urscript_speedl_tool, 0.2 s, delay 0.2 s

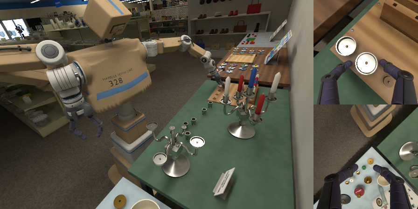R -302 375 429, 0 100 0, 99 0 13, 36, tips 0 -27 146, 0 26 146. L 488 618 1199, 50 86 6, 14 0 -99, 68, tips 0 43 146, 0 -42 146. Base. Camera 637, -6 53 85, 99 12 0

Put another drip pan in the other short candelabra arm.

speedl(in_tool([0.000, 0.000, 0.000, 0.00, 0.00, 0.00]), a=5) # right
rq_move(182) # right
set_thumb([0.000, 0.000, 0.000]) # right
set_index([0.000, 0.000, 0.000]) # right
speedl(in_tool([0.000, 0.000, 0.000, 0.00, 0.00, 0.00]), a=5) # left
rq_move(133) # left
set_thumb([0.000, 0.004, 0.000]) # left
set_index([0.000, -0.020, 0.000]) # left
set_base([0.000, 0.000, 0.00])
